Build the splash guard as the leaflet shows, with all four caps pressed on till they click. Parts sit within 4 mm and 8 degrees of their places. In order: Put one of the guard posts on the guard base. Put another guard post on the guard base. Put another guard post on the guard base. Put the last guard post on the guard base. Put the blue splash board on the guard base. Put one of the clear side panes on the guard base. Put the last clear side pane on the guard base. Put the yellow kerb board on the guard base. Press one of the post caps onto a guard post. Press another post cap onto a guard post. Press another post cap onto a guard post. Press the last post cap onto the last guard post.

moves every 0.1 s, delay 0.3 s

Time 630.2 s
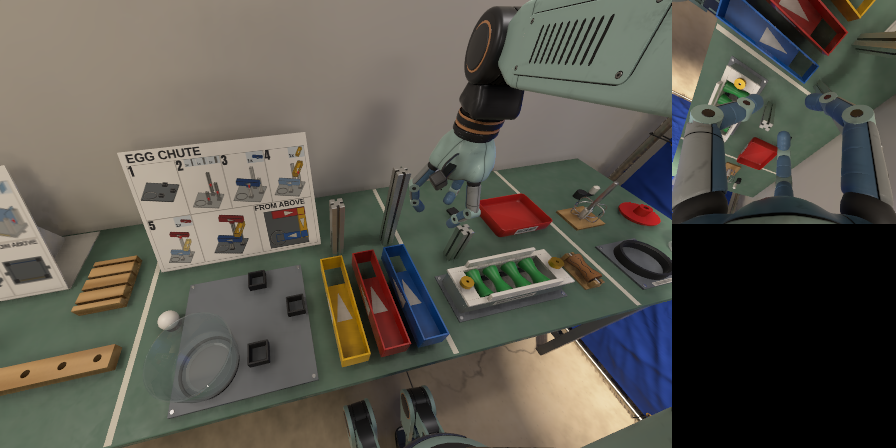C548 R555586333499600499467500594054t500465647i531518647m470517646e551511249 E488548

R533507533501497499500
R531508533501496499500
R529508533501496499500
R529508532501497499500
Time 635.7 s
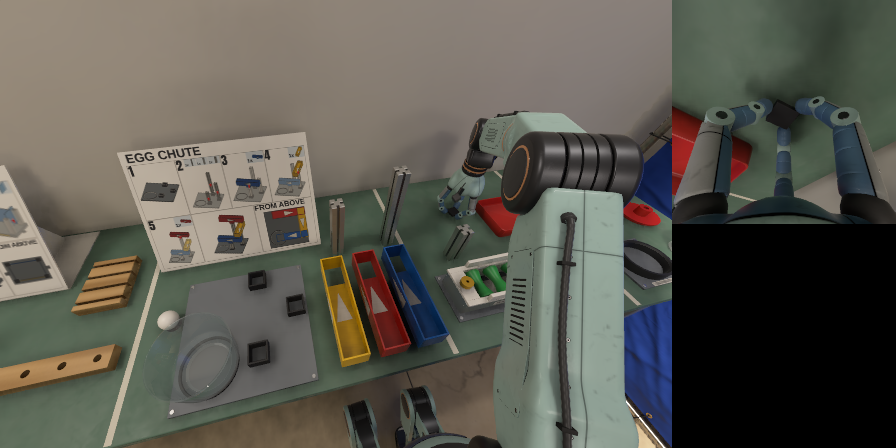C548 R595642385500600500462500593031t500477646i520511646m478512646e570550307 E488548

hold
R500498501i488494495
R499496501
R499494500
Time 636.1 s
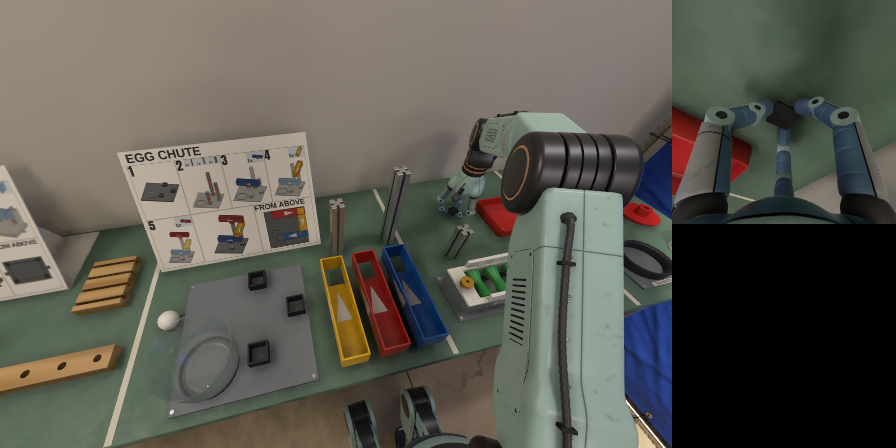C548 R595642385500600500462500593030t500478646i520511646m478512646e570550307 E488548

R500492500
R500492500
R500492500
R500492500
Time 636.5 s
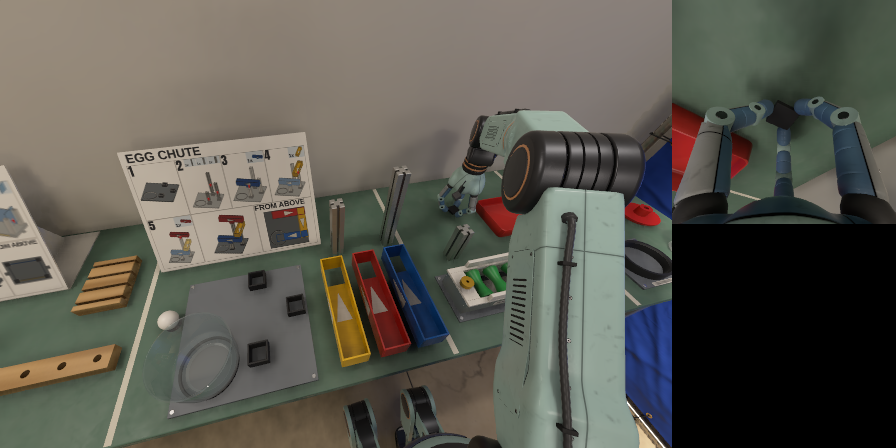C548 R594640385500600500462500593030t500478646i520511646m478512646e570549307 E488548

R500492500
R500493500
R501495500
R501497500
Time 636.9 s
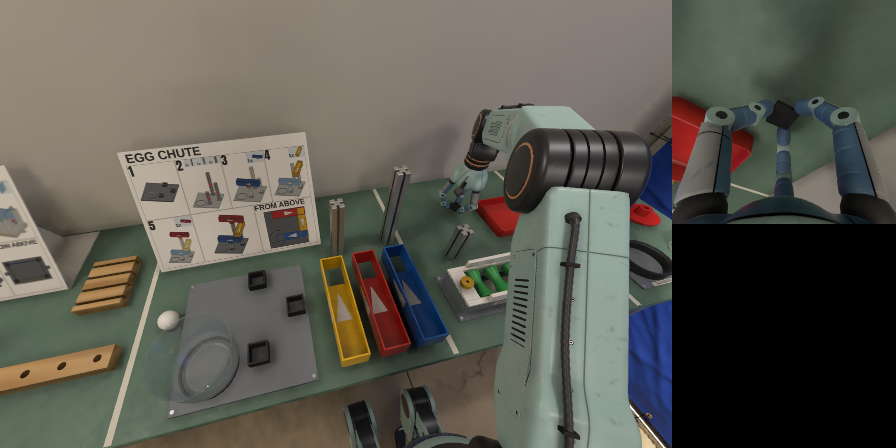C548 R594636385500600500462500593030t500478646i520511646m478512646e570548306 E488548

hold
hold
hold
R500491499
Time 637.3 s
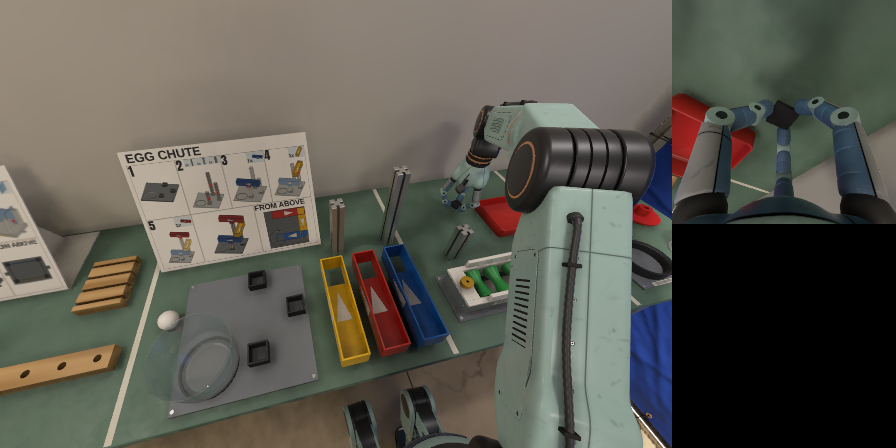C548 R594635385500600500462500593030t500478646i520511646m478512646e570548306 E488548

R501481498
R502469496
R502462494t500508497i488495495m513495495
R500459491
R498460487499501500500
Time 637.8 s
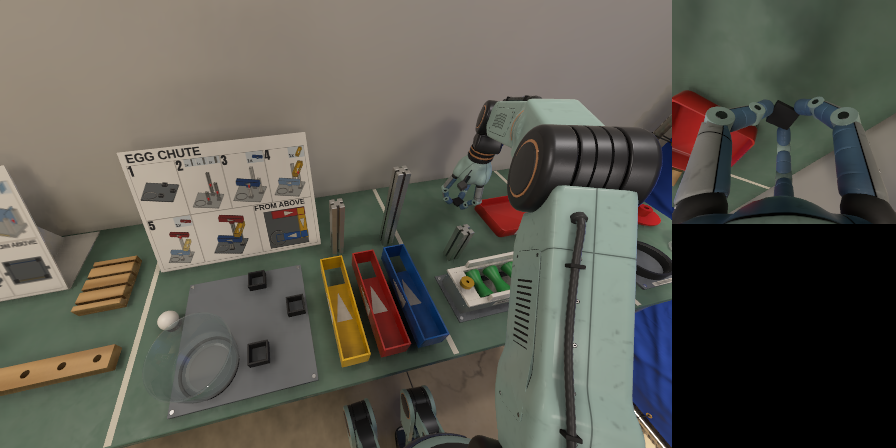C548 R595629385500600500462500593030t500478646i520511646m478512646e570545303 E488548

R497461483
R495462480500501500500
R492465479500502500500
R489469478
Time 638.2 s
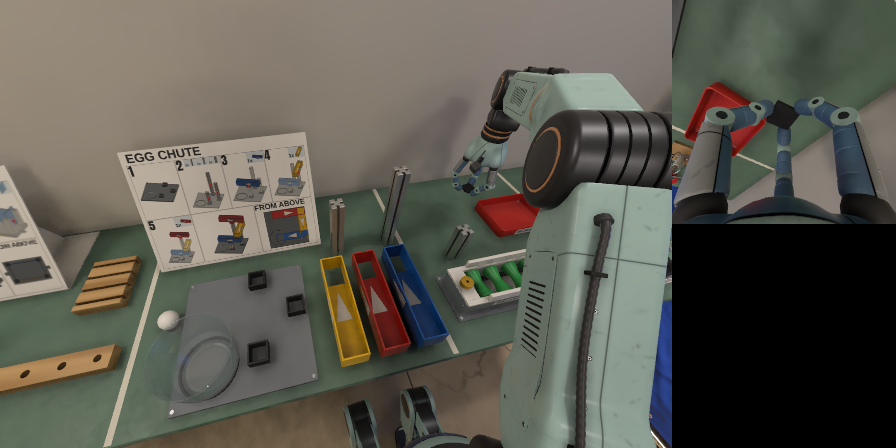C548 R595611380500600500463500593030t500478646i520511646m479513646e568537297 E488548

R484474474499501500500
R479480472499502500500
R475486470
R472490470499501500500
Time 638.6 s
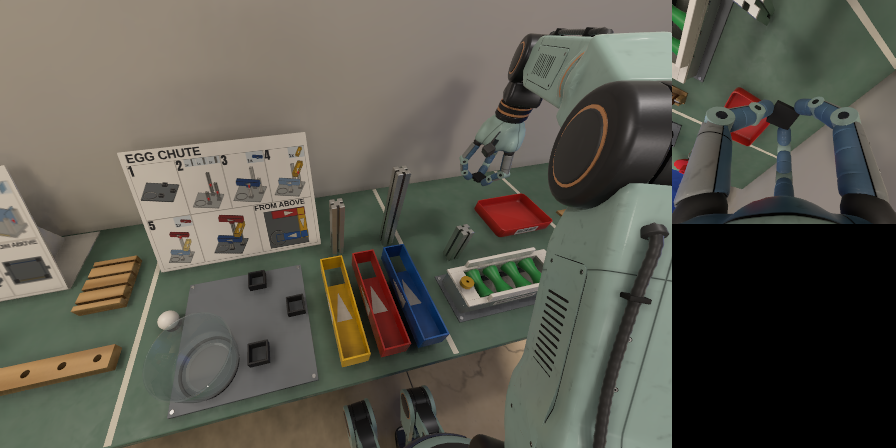C548 R591597370500600501465500594030t500478646i520511646m479513646e563527286 E488548

R470492469499501500500
R469493469500502500500
R470493469
R470492468499501501500
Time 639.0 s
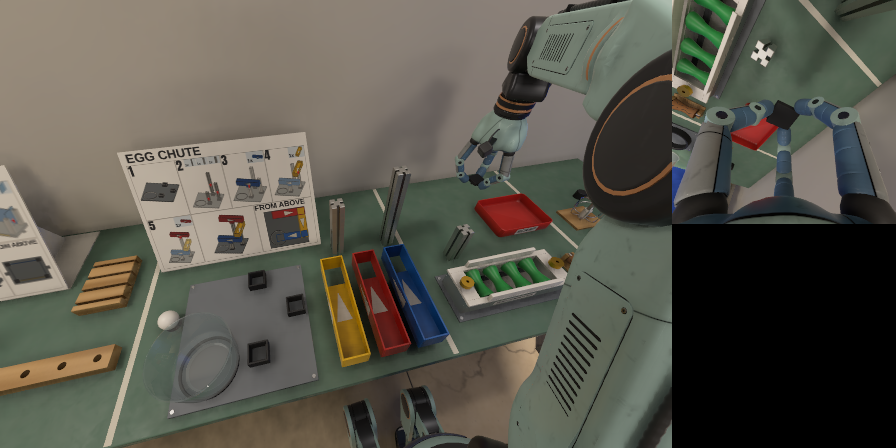C548 R579591357501600500467500594030t500478646i520511646m479513646e556519271 E488548

R471492468499501501500
R470493468499502501500
R470493470
R469493472499501500500
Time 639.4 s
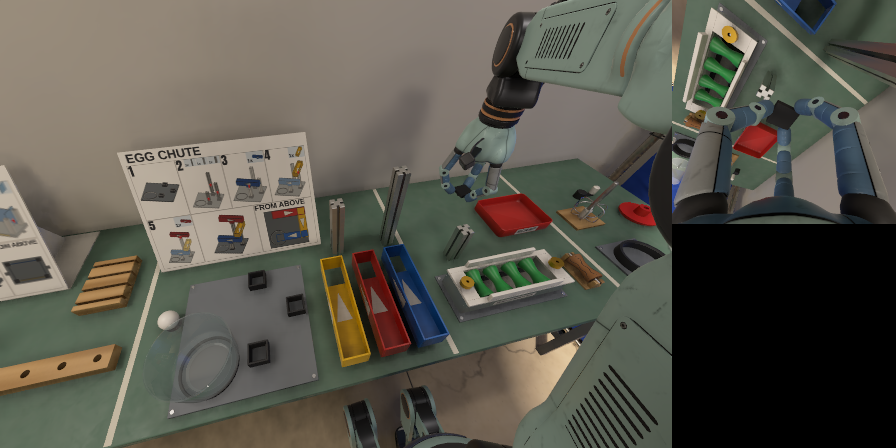C548 R566588344500600500469500595030t500478646i520511646m479513646e552513256 E488548

R467494475499501500500
R465495477500501501500
R462497482500501501500
R460498488499501501500
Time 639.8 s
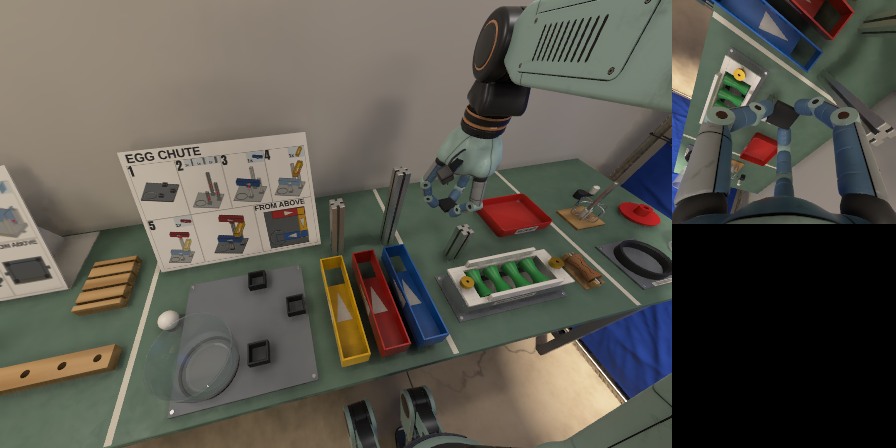C548 R553585331501600500471500596030t500478646i520511646m479513646e551510243 E488548

R459500491499501501500
R459501490500501501500
R458501488500501501500
R458500488500501501500
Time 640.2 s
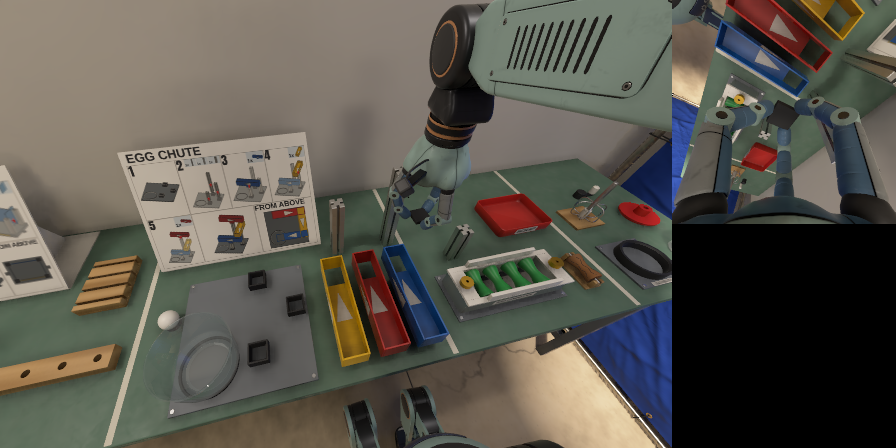C548 R536584323501600500473500596030t500478646i520511646m479513646e553510239 E488548

R457501488500501501500i487496495
R456502488500501501500
R457502489
R457502490500501501500
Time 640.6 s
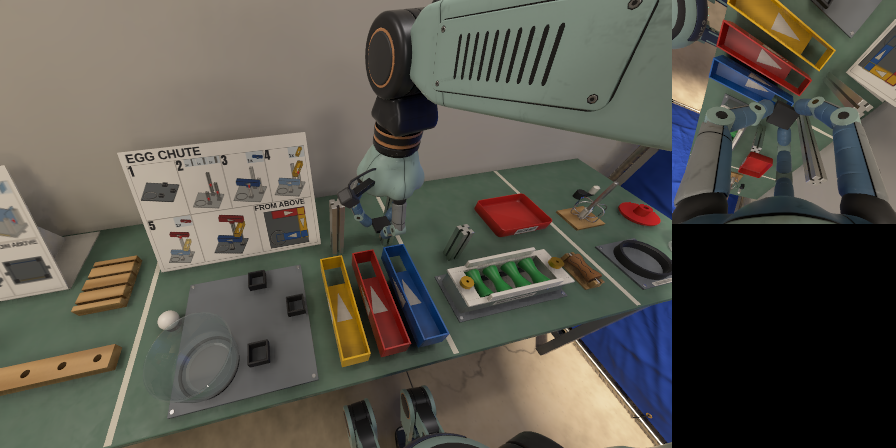C548 R517584318501600501475500597030t500478646i520511646m479513646e555510241 E488548

R457500490
R458499490500501502500
R465500492
R475500494499501501500
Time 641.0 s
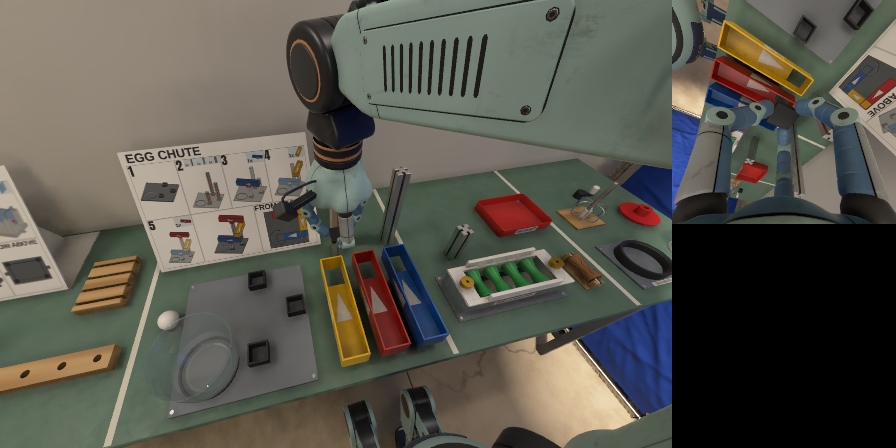C548 R499585313501600501476499597030t500479646i520512646m479513646e553511247 E488548

R487500497
hold
hold
hold
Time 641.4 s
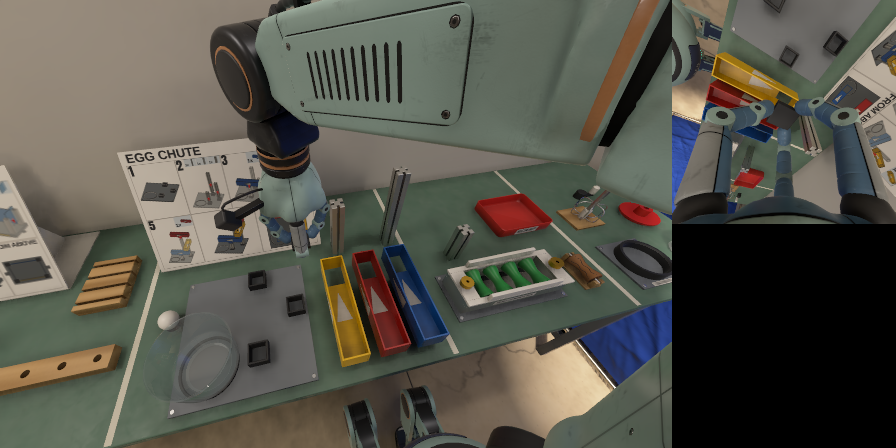C548 R486585310500600501477500597030t500479646i520512646m479513646e549512251 E488548

hold
Rt500506498i487495494m513494494 B500502500
B500503500
B499505500
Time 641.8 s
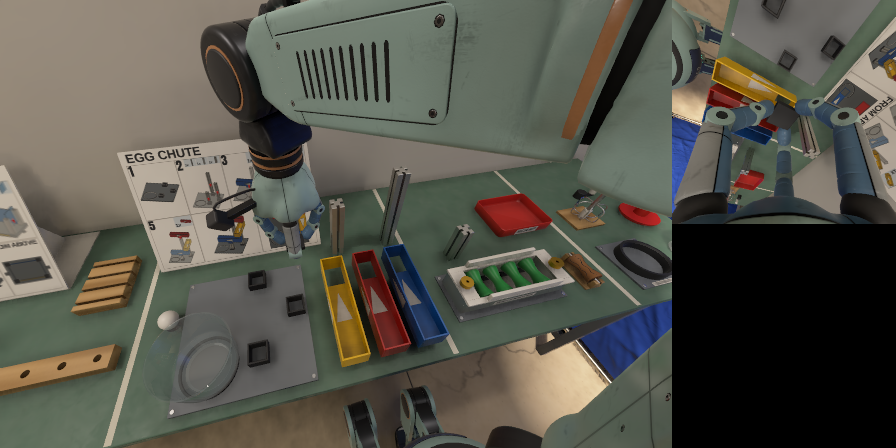C548 R485585310500600500477500597030t500479646i520512646m479513646e549512251 E488548

B499506500
B499508500
B499510500
B499511500
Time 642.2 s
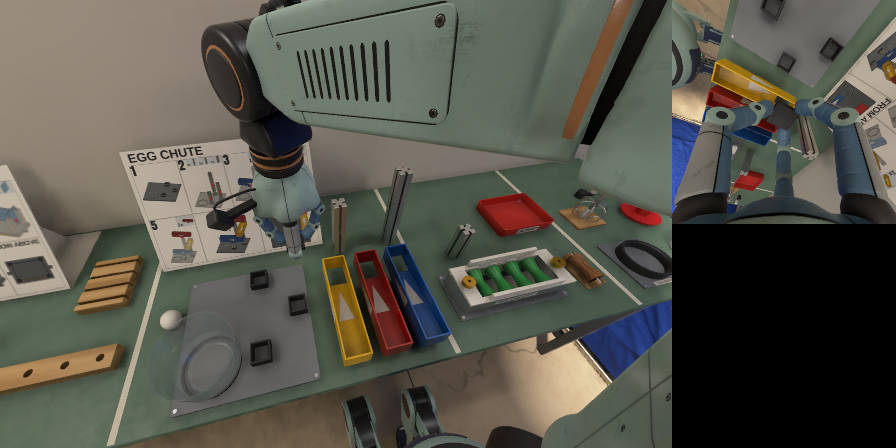C548 R485585310500600500477500597030t500478646i519512646m478512646e549512251 E488548

B499512500
B498514500
B498516500
B498518500
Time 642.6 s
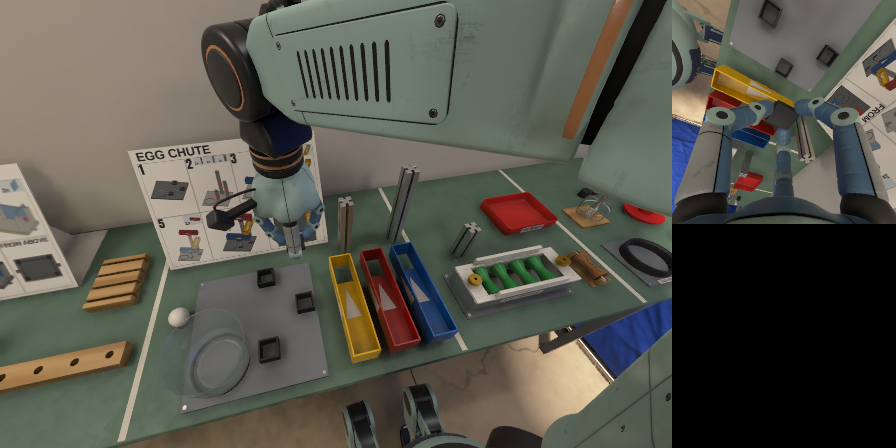C548 R485585310500600500477500597030t500478646i519512646m478512646e549512251 E488548

B498519501
Rt500507497i488495495m514495494 B498520501
B498521500
B497523500
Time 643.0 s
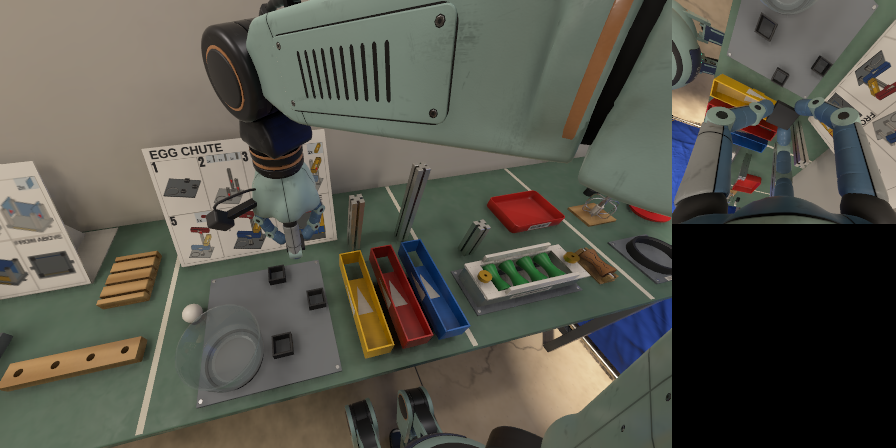C548 R485585310500600500477500597030t500478646i519512646m478512646e549512251 E488548

B497524500
B497526500
B497527500
B497527501
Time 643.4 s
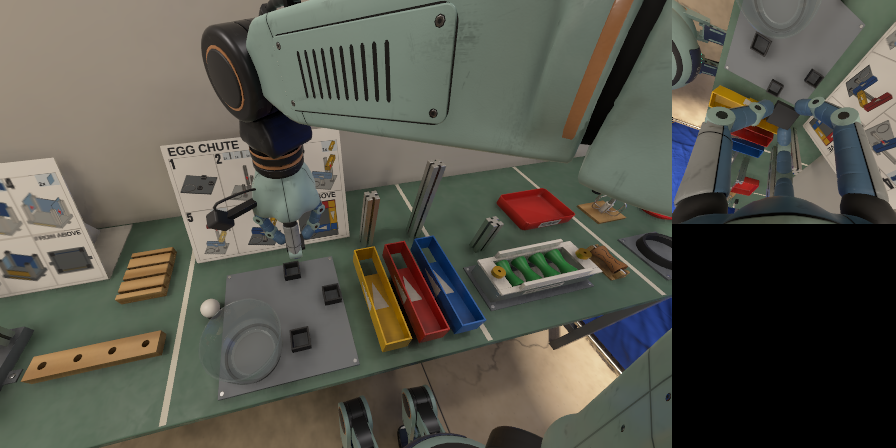C548 R485585310500600500477500597030t500478646i520511646m479513646e549512251 E488548

B497529501
B497530500
B497532500
B496533500
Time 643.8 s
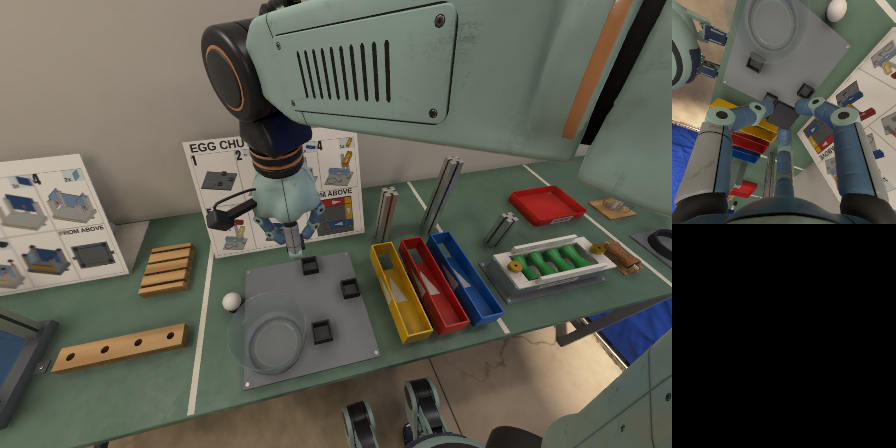C548 R485585310500600500477500597030t500478646i520511646m479513646e549512251 E488548

B496533500
B496534500
B496535501
B496535501
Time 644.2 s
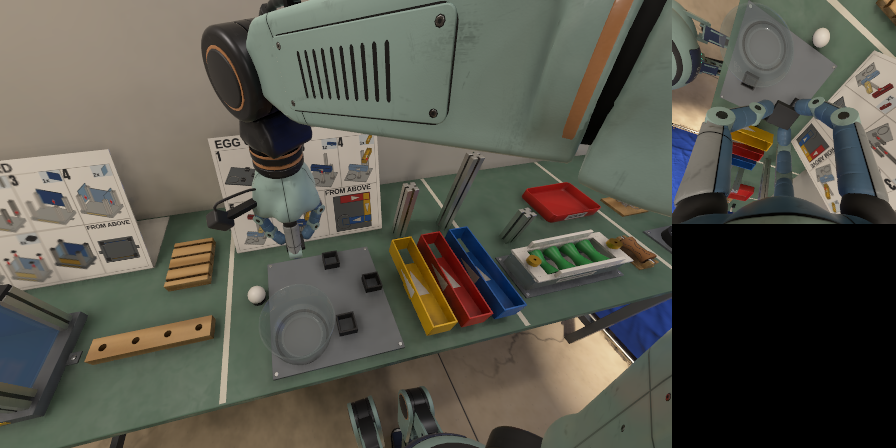C548 R485585310500600500477500597030t500478646i520511646m479513646e549512251 E488548

B496536500
B496537500
B496537500
B496538501
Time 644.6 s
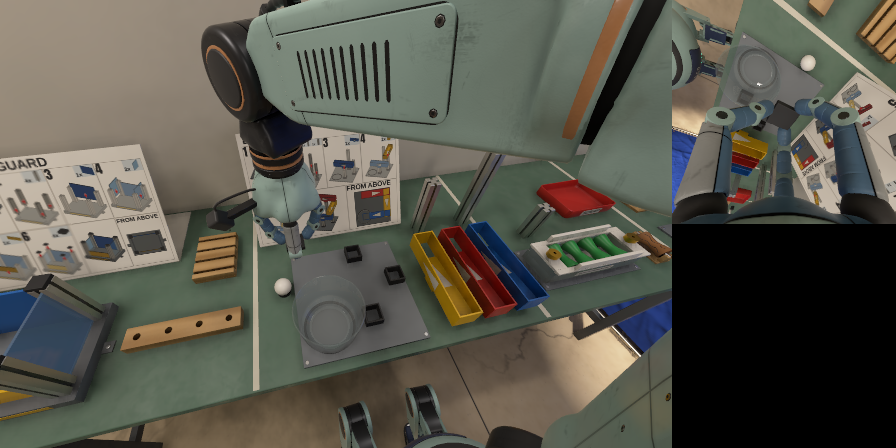C548 R485585310500600500477500597030t500478646i520511646m479513646e549512251 E488548

B496539501
B495540500
B495540500
B496540500
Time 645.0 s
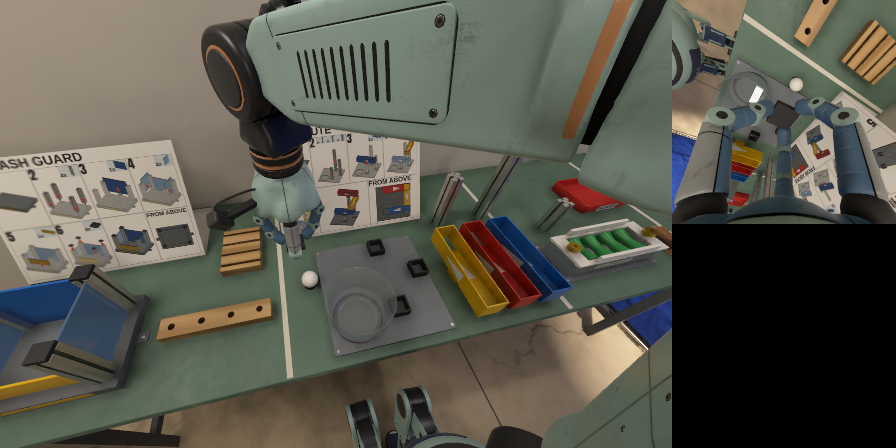C548 R485585310500600500477500597030t500478646i520511646m479513646e549512251 E488548

B496541501
B495540501
B495540500
B496540500
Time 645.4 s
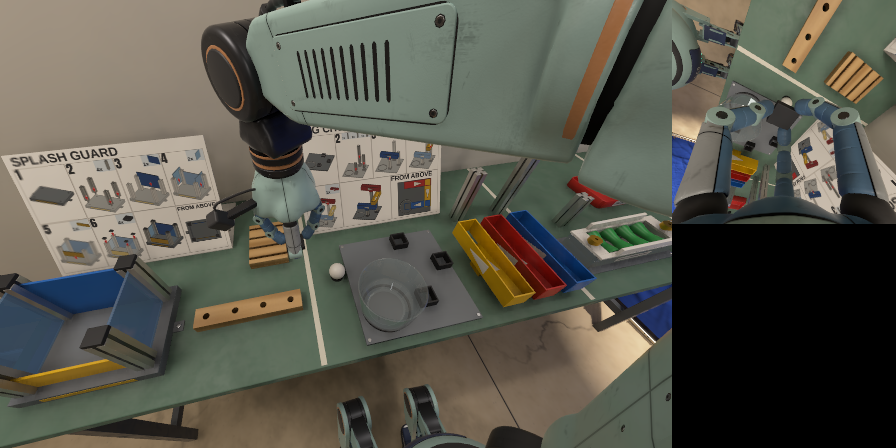C548 R485585310500600500477500597030t500478646i520511646m479513646e549512251 E488548

B496540501
B495541501
B495541500
B495541500
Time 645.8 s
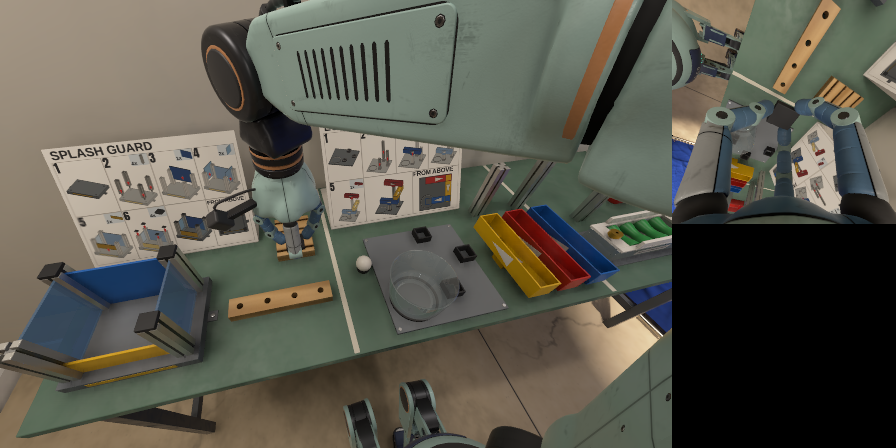C548 R485585310500600500477500597030t500478646i520511646m479513646e549512251 E488548

B496540500
B496540500
B496540501
B495540501
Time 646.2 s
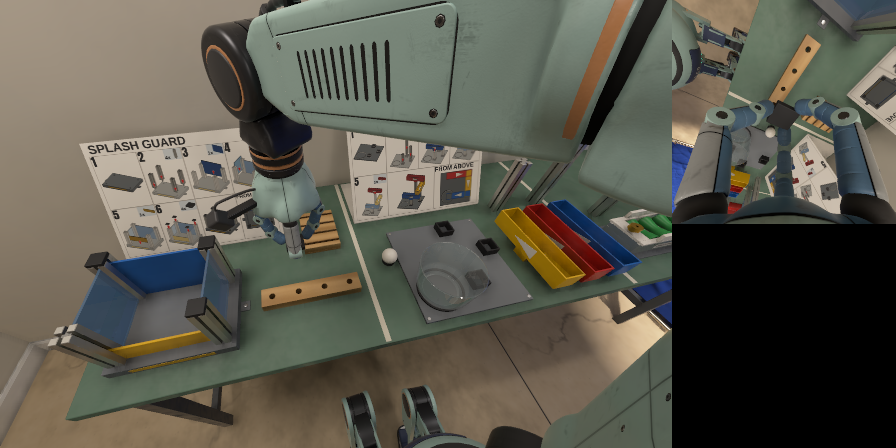C548 R485585310500600500477500597030t500478646i520511646m479513646e549512251 E488548

B495538500
B496538500
B496537501
B496537501
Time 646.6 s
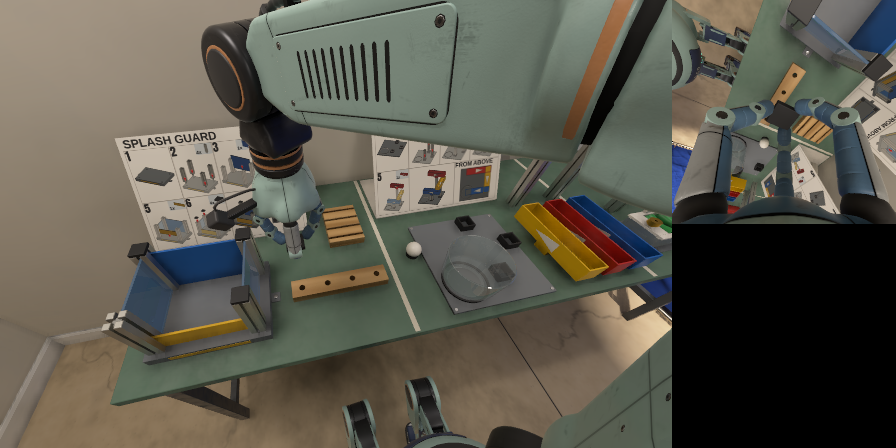C548 R485585310500600500477500597030t500478646i520511646m479513646e549512251 E488548

B496536500
B496536500
B496535500
B496533500
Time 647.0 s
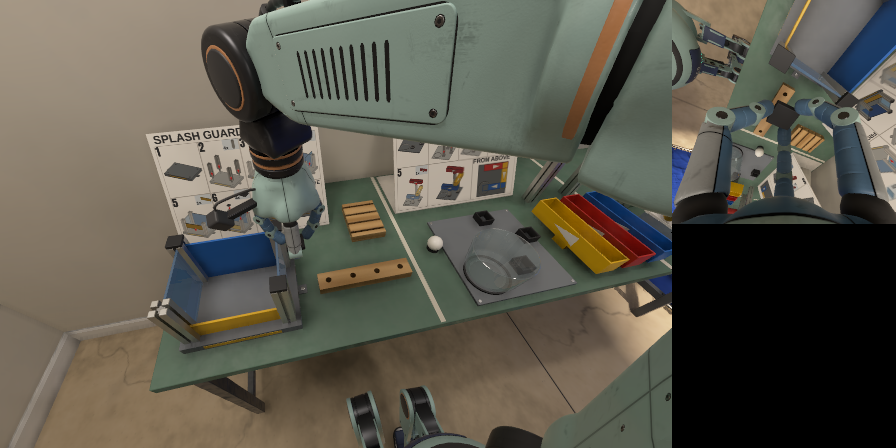C548 R485585310500600500477500597030t500478646i520511646m479513646e549512251 E488548

B497532500
B497531501
B496531501
B496530500
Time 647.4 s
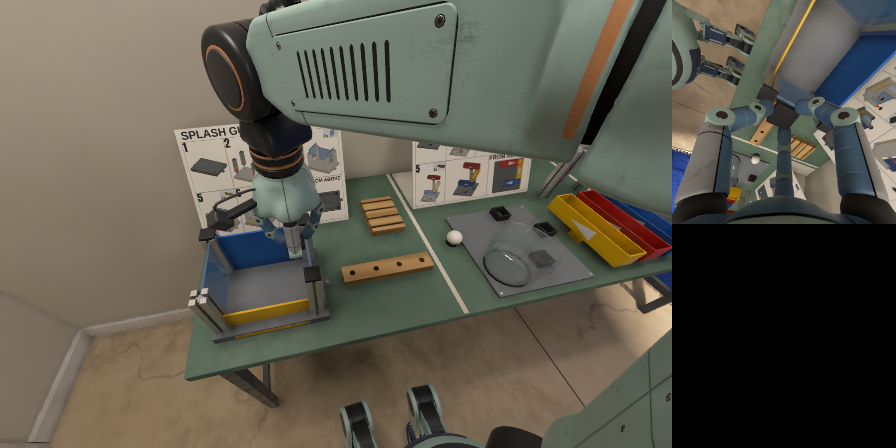C548 R485585310500600500477500597030t500478646i520511646m479513646e549512251 E488548

B497528500
B497527500
B497526500
B498524500
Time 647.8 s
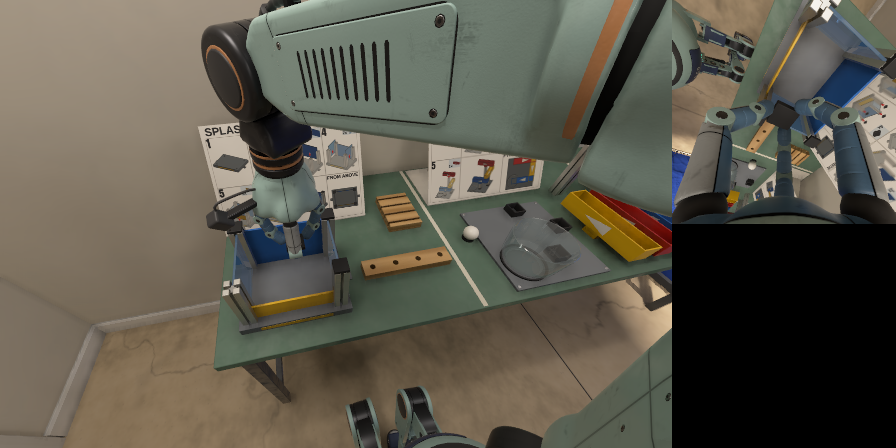C548 R485585310500600500477500597030t500478646i520511646m479513646e549512251 E488548

B498523501
B497522501
B497521500
B498519500
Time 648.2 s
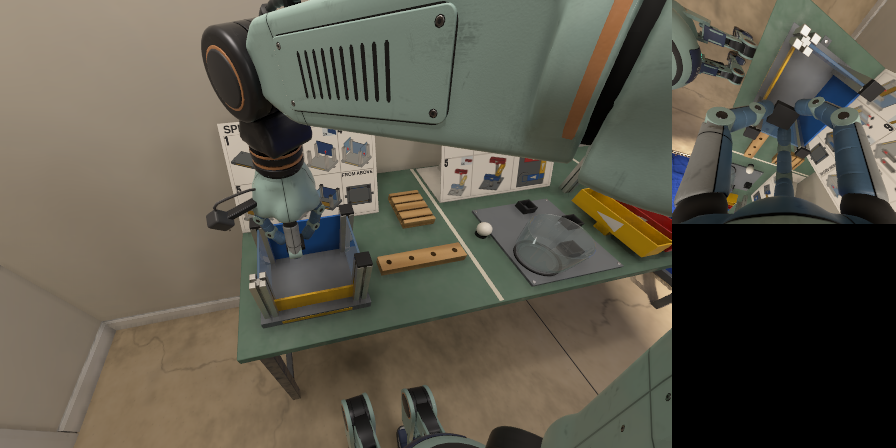C548 R485585310500600500477500597030t500478646i520511646m479513646e549512251 E488548

B498518500
B498516500
B498515500
B499514500
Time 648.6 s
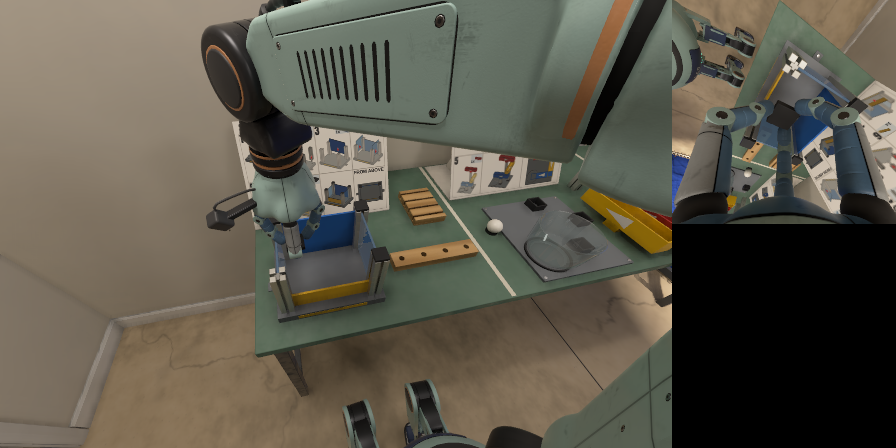C548 R485585310500600500477500597030t500478646i520511646m479513646e549512251 E488548

Rt500506498i486495494 B499512500
B499510500
B499509500
B499507500
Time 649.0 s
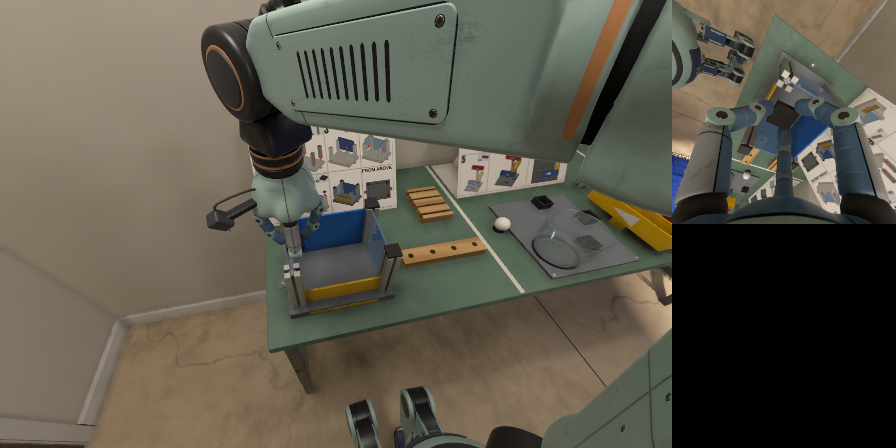C548 R485585310500600500477500597030t500478646i520511646m479513646e549512251 E488548

B499506500
B500504500
hold
hold
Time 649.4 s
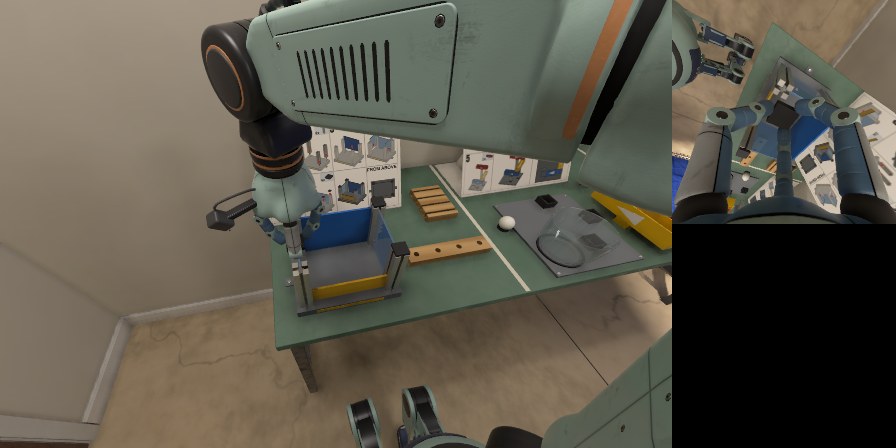C548 R485585310500600500477500597030t500478646i520511646m479513646e549512251 E488548

hold
hold
hold
hold
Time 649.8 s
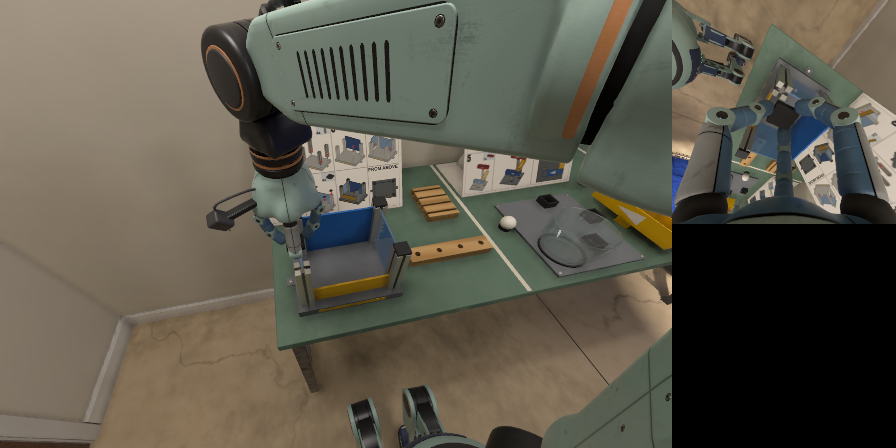C548 R485585310500600500477500597030t500478646i520511646m479513646e549512251 E488548

R500504500
R500509500
R500513500500501500500
R501516500
R501518500
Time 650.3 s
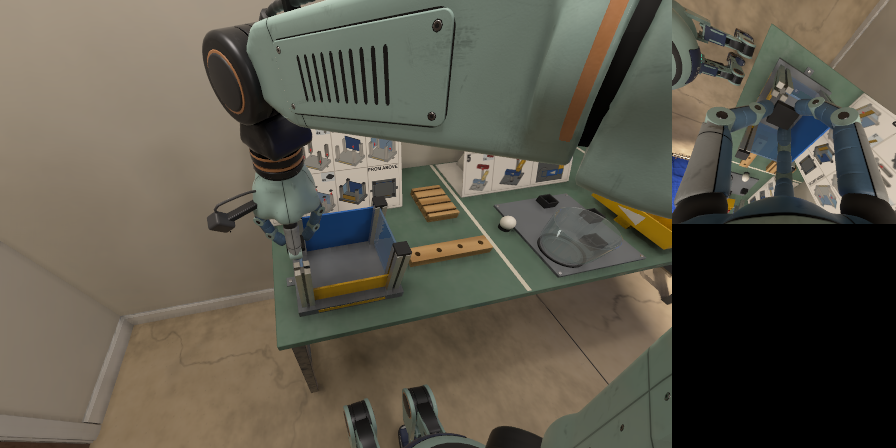C548 R485587310500600500477500597030t500478646i520511646m479513646e549512251 E488548

R501518499500501500500
R501518499
R501517500
R501513501
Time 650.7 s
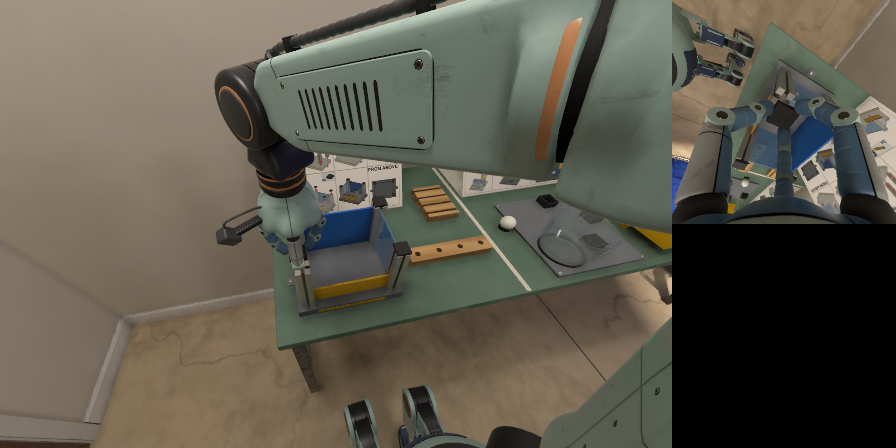C548 R485594309500600500479500598030t500478646i520511646m479513646e548512252 E488548

R500508500500501500500
R499505500
hold
R500501500
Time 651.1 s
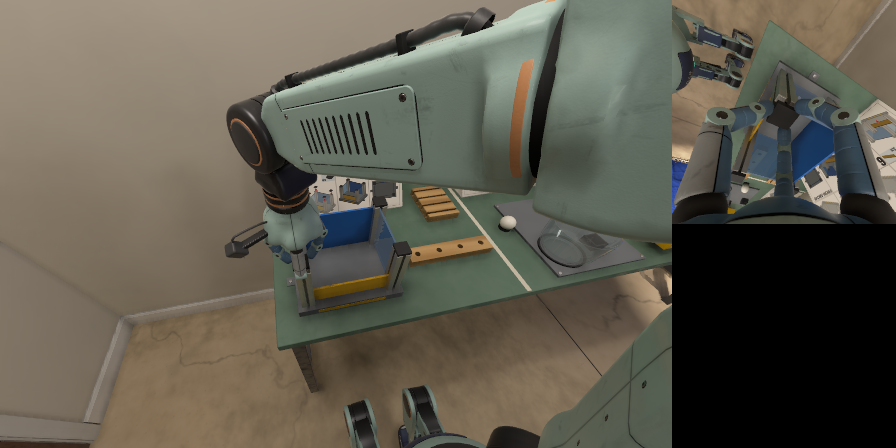C548 R486600310500600500480500598030t500478646i520511646m479513646e547512253 E488548

hold
hold
hold
hold
R501501500
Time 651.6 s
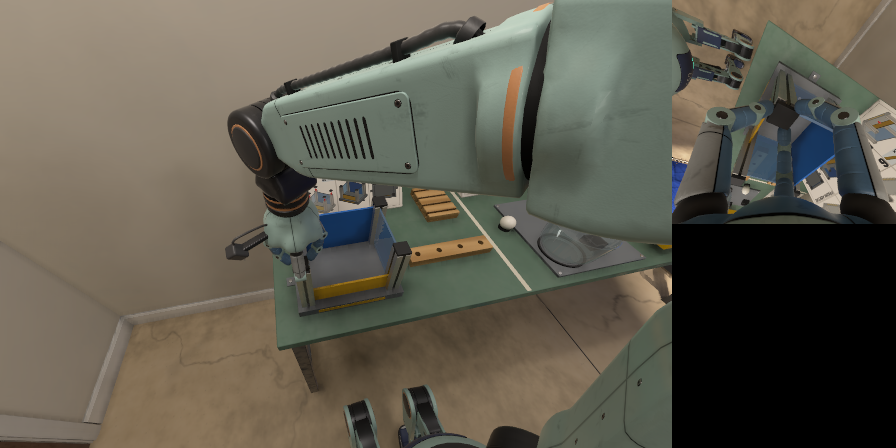C548 R486601310500600500480500598030t500478646i520511646m479513646e547512253 E488548

R502503501
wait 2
R500502500
R500503500
R500503500
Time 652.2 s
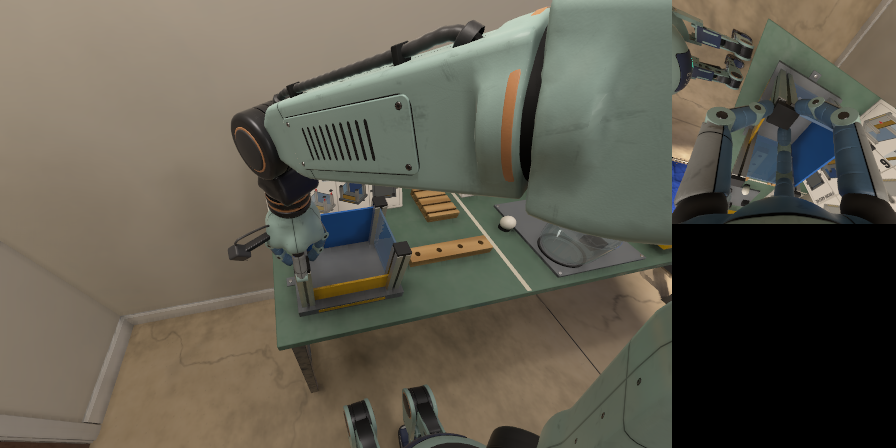C548 R486601310500600500480500598030t500478646i520511646m479513646e547512253 E488548

R499502500
R499502500
hold
hold
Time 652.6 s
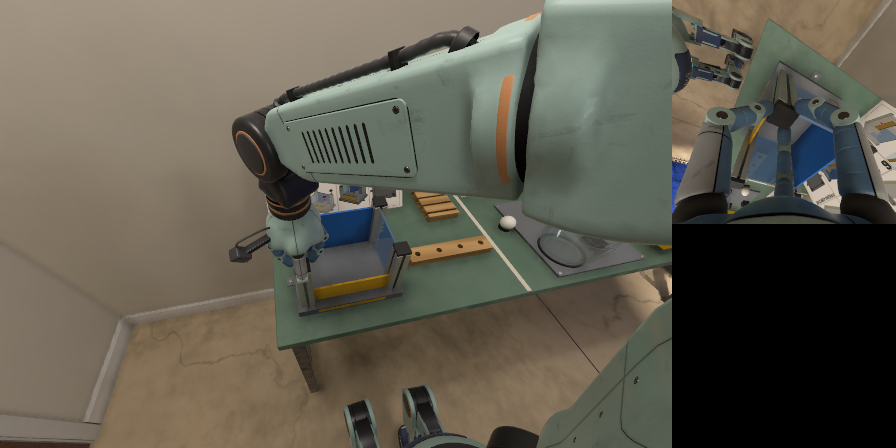C548 R486603310500600500480500598030t500478646i520511646m479513646e547513254 E488548

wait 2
R500501500t500511495i481493491m519491490
R501502500t500514494i478491489m522490488
R500504500i478491488
R500505500i477490488
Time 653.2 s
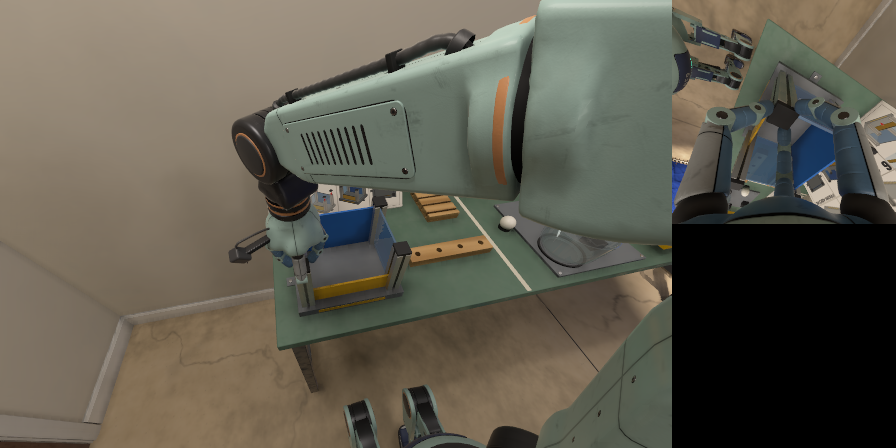C548 R486603310500600500480500598030t500478646i520511646m479512646e546513254 E488548

R500506500m522490489
R500507500i478491489
R500509500
R500510500
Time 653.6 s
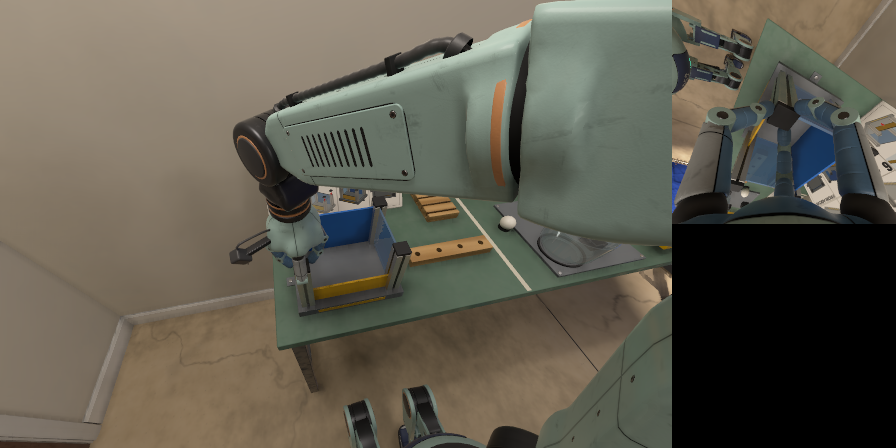C548 R486604310500600500480500598028t500479645i519511646m479512645e546513254 E488548

R500511500t500514493i480488489m519488490
hold
R500511501
hold
hold
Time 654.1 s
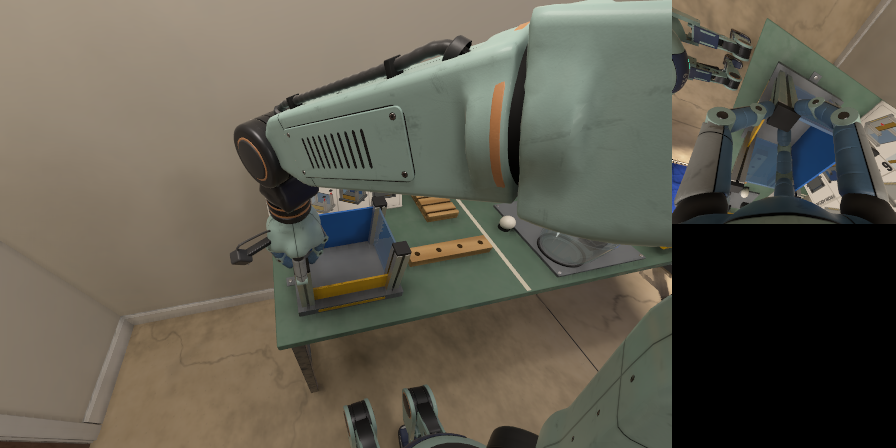C548 R486604310499600501480499598028t500480645i519510645m479511645e546513254 E488548

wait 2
R500509500
R500507500
R500504500
R500502500
R500501500
R500500500
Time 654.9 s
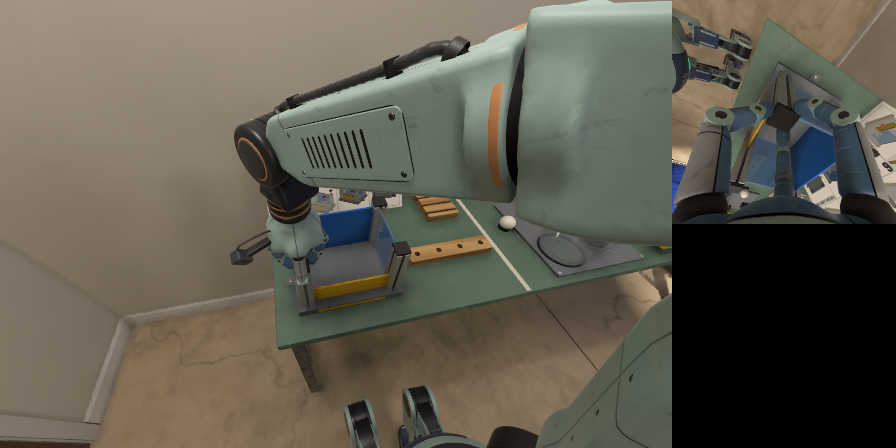C548 R486604310499600500480499598027t500479644i519510645m479511644e546513254 E488548

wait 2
R500500500t500511496i484492493m516492494
R500499500t500508497i487494494m512494495
R500498500t500507498i489495496m510495497
R500498500t500506498i491496497m509496497
R500497500t500505498i492496497m508497497
